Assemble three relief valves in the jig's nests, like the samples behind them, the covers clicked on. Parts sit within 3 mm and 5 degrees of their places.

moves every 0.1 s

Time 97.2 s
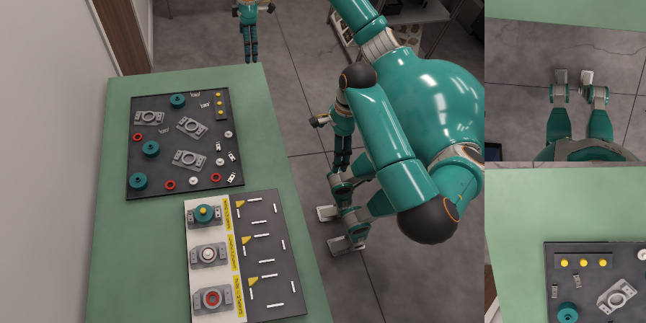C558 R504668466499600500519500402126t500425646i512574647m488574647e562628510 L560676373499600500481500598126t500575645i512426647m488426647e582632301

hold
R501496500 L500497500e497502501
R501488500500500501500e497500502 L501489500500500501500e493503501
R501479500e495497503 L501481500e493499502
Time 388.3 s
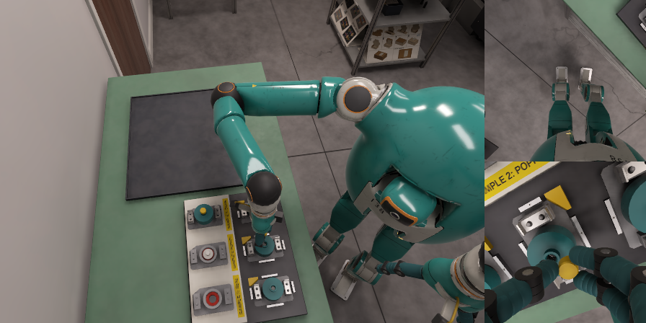C558 R516706318507600495527503596009t500486645i512511646m488514646e491658393 L580653273499600500424500565126t500575645i512426647m488426647e640622236

R503503489499499500500
R501502497
R500501500
hold
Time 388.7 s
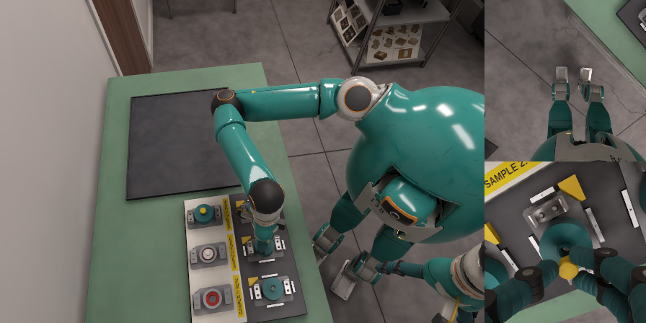C558 R517707315507600494526504596009t500486645i512511646m488514646e491659390 L580653274499600500424499565126t500575645i512426647m488426647e640622236

hold
R499502499500500501500
R498504498
R498505498
R499506499
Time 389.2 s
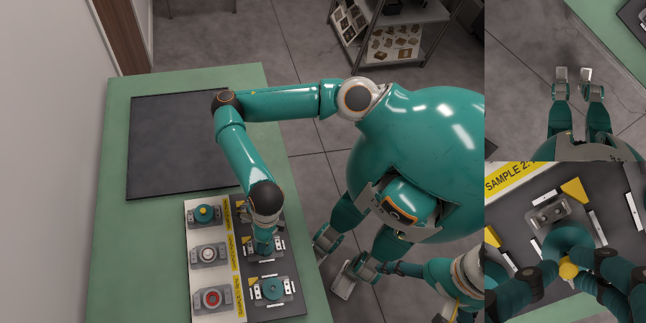C558 R516708315506600494526504596009t500486645i512511646m488514646e491660389 L580653274499600500424499565126t500575645i512426647m488426647e640622236

R500506500
R501506500
R501505500
R500505500
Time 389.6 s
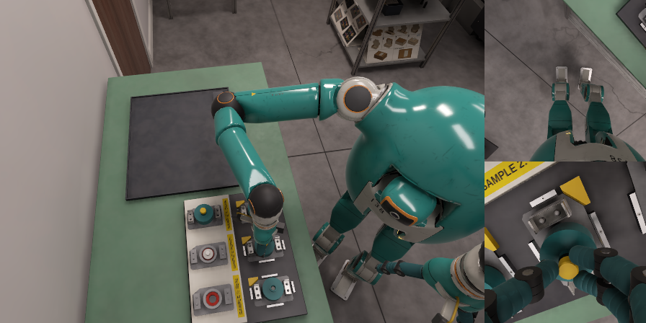C558 R517711315506600494526504596009t500486645i512511646m488514646e491661389 L580653274499600500424499565126t500575645i512426647m488426647e640622236

hold
R500501500501500500500
hold
hold
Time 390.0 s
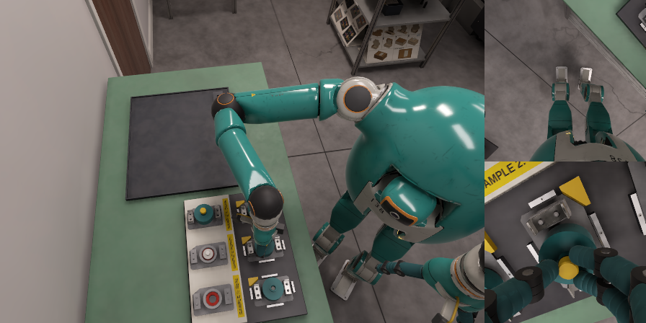C558 R517712315506600495526504597009t500486645i512511646m488514646e492662389 L580653274499600500424499565126t500575645i512426647m488426647e640622236

Rt500501500
R499501500m500499500
Rt500499500i500501500m500501500
Rt500498500i500503500m500502500
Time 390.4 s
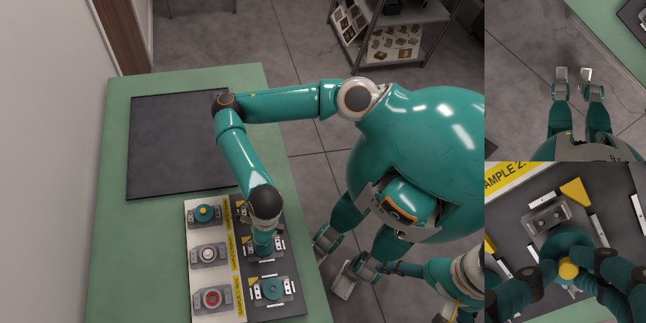C558 R516712315506600495526504597010t500486645i512511646m488514646e492662389 L580653274499600500424499565126t500575645i512426647m488426647e640622236

R500500500t500496500i500504500m500504500
R500499500t500496500i500505500m500504500
R500493500i500505500
R500487502t500497500
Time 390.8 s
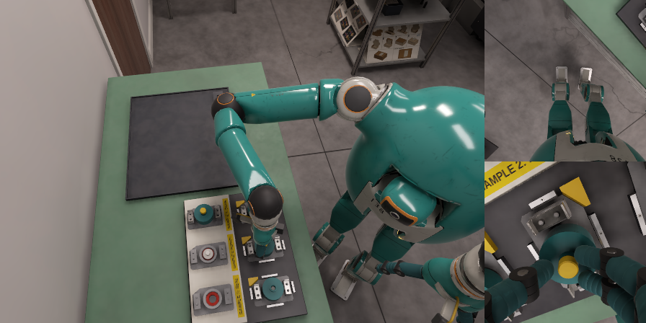C558 R516711315506600495526504596018t500482645i512516646m488518646e491661389 L580653274499600500424499565126t500575645i512426647m488426647e640622236

R497487514
R493490529500501500500i500502501m500501500
R489493542500501501500
R487495549501501501500
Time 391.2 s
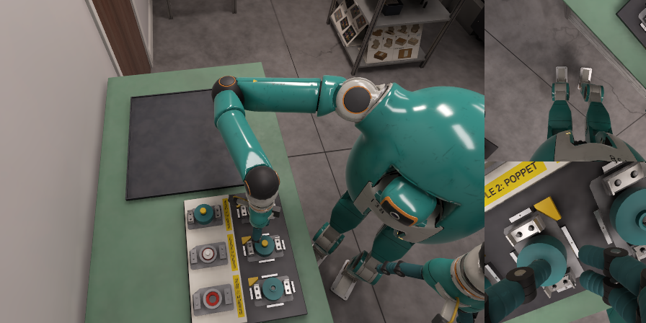C558 R513706326505600494527504596022t500480645i512519646m488519646e492654402 L580653273499600500424499565126t500575645i512426647m488426647e640622236

R488497552
R488498552501501500500
R487498552
R487499552501501500500
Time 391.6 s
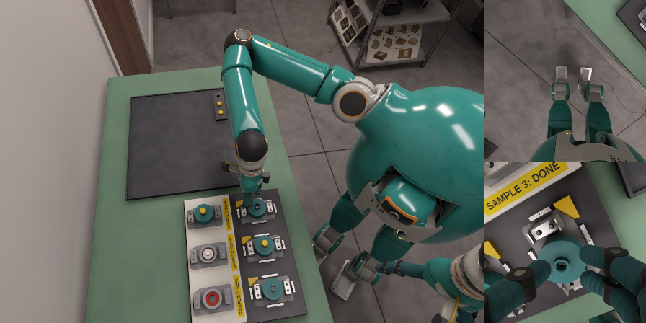C558 R507705349504600495529503596023t500480645i512519647m488519646e502635426 L580653274499600500424499565126t500575645i512426647m488426647e640622236

R487499552
R487499552501501500500e547433513
R487499552e543450508
R486500553501501500500
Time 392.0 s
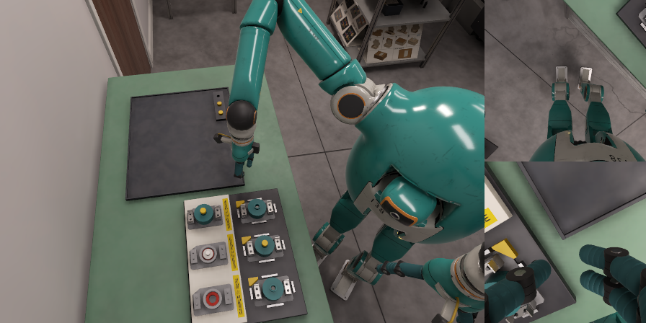C558 R501705372503600496530503595023t500480645i512519647m488519646e522606433 L580653273499600500424499565126t500575645i512426647m488426647e640622235

R486500553501501501500
R487502552
R486501552501501500500
R487502552501501500500
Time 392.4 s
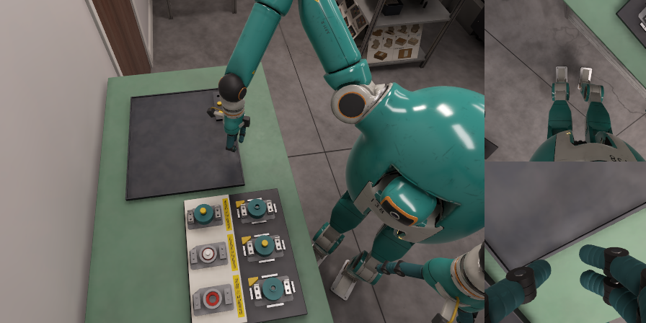C558 R495705396502600497532502595023t500480645i512519647m488519646e534597436 L580653274499600500424499565126t500575645i512426647m488426647e640622236

R487503552501501501500
R487503551
R487504551501501500500
R487505551501501500500
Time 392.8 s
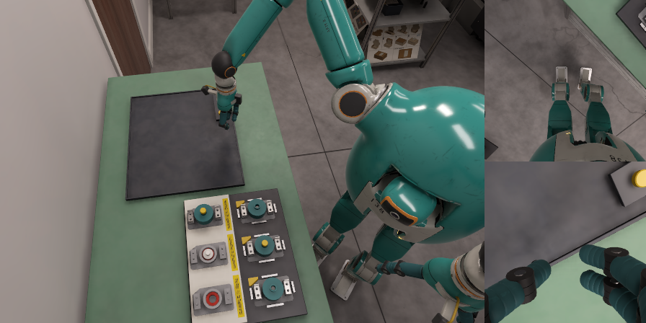C558 R489707419501600498533501594023t500480645i512519647m488519646e539597440 L580653274499600500424499565126t500575645i512426647m488426647e640622236

R487506551e503510511
R487507551501501501500e500512511
R487509548e496512509
R488510543501501501500e493513507
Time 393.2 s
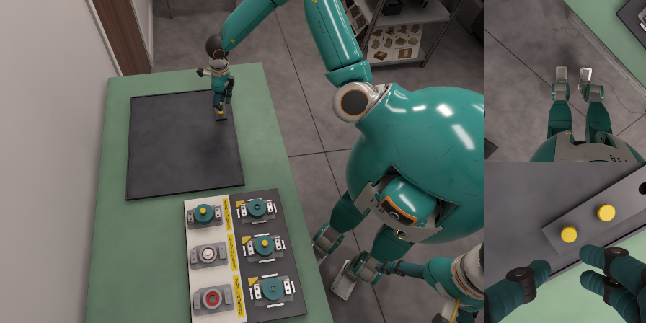C558 R483710442500600499534501594023t500480645i512519647m488519646e539602444 L580653274499600500424499565126t500575645i512426647m488426647e640622236

R491511532
R495511521
R498506510
R499502503
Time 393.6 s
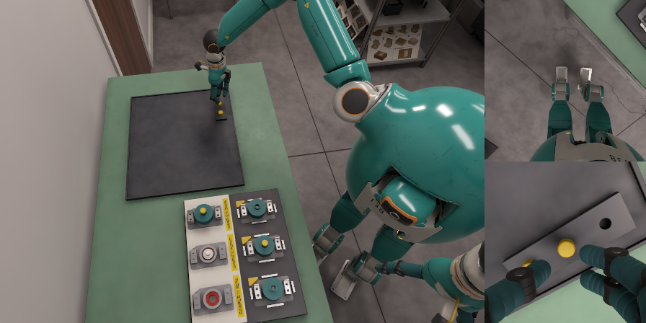C558 R480714452500600499535500594023t500480645i512519647m488519646e536606446 L580653274499600500424499565126t500575645i512426647m488426647e640622236

R500500500501501500500
hold
hold
R498505499
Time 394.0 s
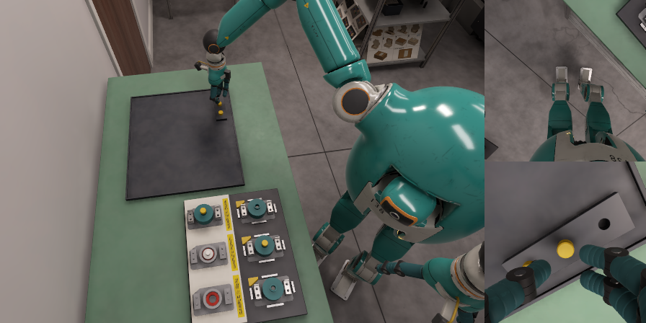C558 R480714452500600500536500593023t500480645i512519647m488519646e536606445 L580653274499600500424499565126t500575645i512426647m488426647e640622236

R496510499
R497515499
R499517500
R500513500
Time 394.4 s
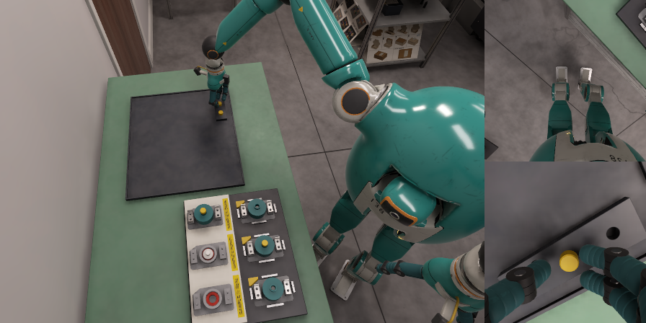C558 R479720452500600500536500593023t500480645i512519647m488519646e532609445 L580653274499600500424499565126t500575645i512426647m488426647e640622236

R500506500
R500502500
hold
hold
R500502499499499500500t500504500i500495500m500496500
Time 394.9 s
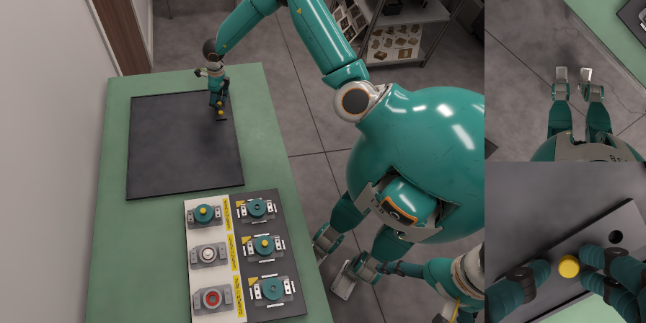C558 R479721452500600501536500593022t500480645i512519646m488519646e531609445 L580653274499600500424499565126t500575645i512426647m488426647e640622236

R501502499
Rt500504500m500496500
Rt500504500i500496500m500496500
Rt500504500i500496500m500496500
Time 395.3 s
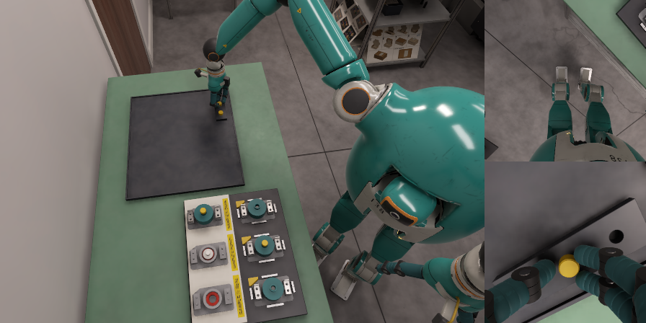C558 R479721452500600500535500594014t500484645i512515646m488515646e531609445 L580653274499600500424499565126t500575645i512426647m488426647e640622236

Rt500504500i500496500m500496500
Rt500502500i500498500m500498500
Rt500502499m500499499
Rt500503499i500497499m500498499
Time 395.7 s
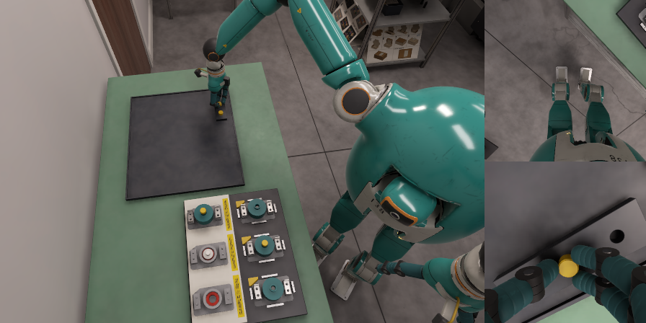C558 R479721451500600500535500594009t500486645i512513646m488513646e531609445 L580653273499600500424499565126t500575645i512426647m488426647e640622236

hold
hold
hold
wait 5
R500501500
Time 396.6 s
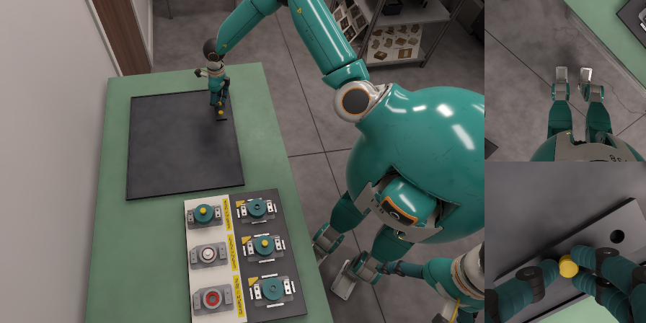C558 R479721451500600500535500594009t500487645i512512646m488513646e531609445 L580653274499600500424499565126t500575645i512426647m488426647e640622236

R501500500
R501499500
R500497500
R500494500
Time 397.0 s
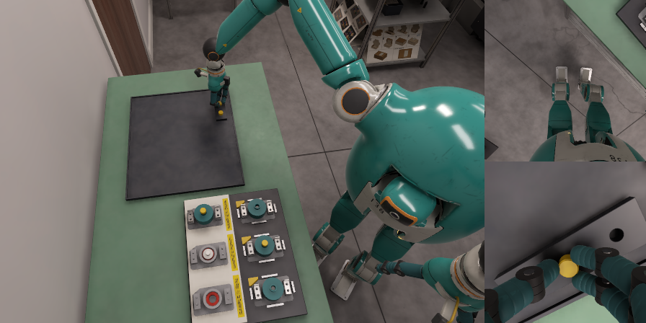C558 R479721451500600500535500594009t500487645i512512646m488513646e532609445 L580653274499600500424499565126t500575645i512426647m488426647e640622236

R500491501
R500488501
R500485500
R500485500
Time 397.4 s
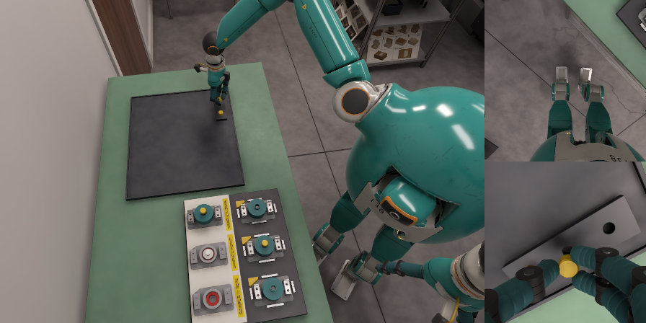C558 R479715452500600500535500594009t500487645i512512646m488513646e534607445 L580653274499600500424499565126t500575645i512426647m488426647e640622236

R500489500
R500495500
hold
hold
hold
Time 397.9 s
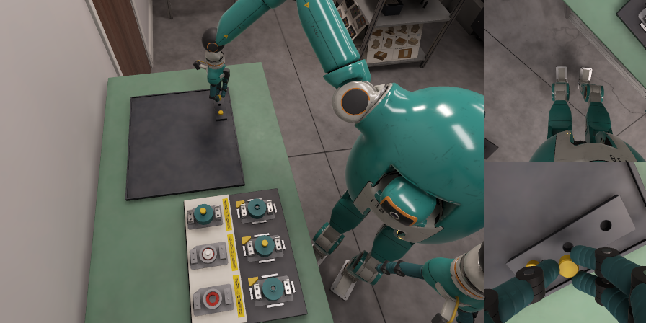C558 R479713452500600500535500594009t500487645i512512646m488513646e536606445 L580653274499600500424499565126t500575645i512426647m488426647e640622236

R501494491
R502488479
R505486466
R506488455e507489495
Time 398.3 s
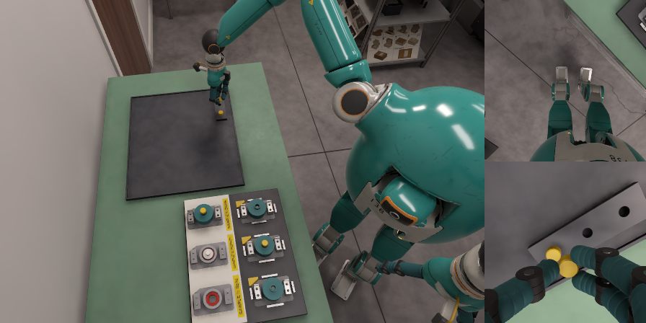C558 R480709443500600500535501594009t500487645i512512646m488513646e538602444 L580653274499600500424499565126t500575645i512426647m488426647e639622236

R507490450499500501500
R508493449
R510494449
R511495448499500500500
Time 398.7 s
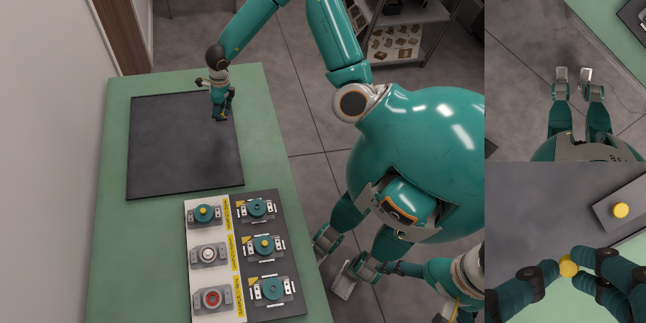C558 R484705420499600499535502594009t500487645i512512646m488513646e538598440 L580653274499600500424500565126t500575645i512426647m488426647e639622236

R512497448
R512498449
R513498449499500500500
R515499449498500501500
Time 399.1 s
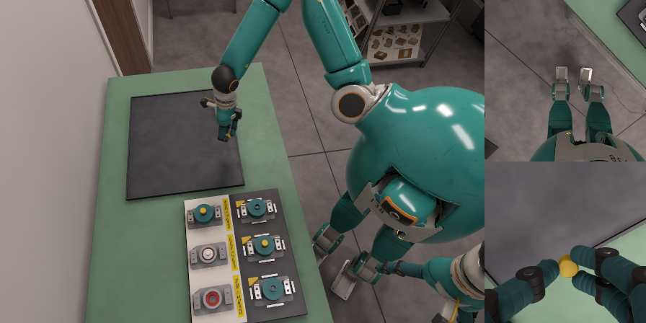C558 R490704397499600498535503594009t500487645i512512646m488513646e534597436 L580653274499600500424500565126t500575645i512426647m488426647e639622236

R516500449
R516500450e477514495
R517501450499501500500e473521496
R519501450498501501500e469529497
